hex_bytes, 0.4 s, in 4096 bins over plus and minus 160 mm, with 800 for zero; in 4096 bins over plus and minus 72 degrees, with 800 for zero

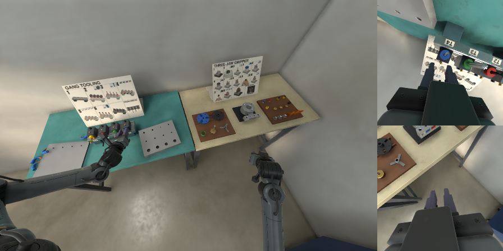R 380 692 216, 26 79 56, 95 -11 -29, 20. L -399 688 363, -13 39 91, -96 18 -21, 30. Base. Head 15 60. Camera 1676, 0 86 51, 100 0 0

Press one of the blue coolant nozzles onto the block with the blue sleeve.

800800800800800800C8A77D7E9764800800800AF4800800800800800
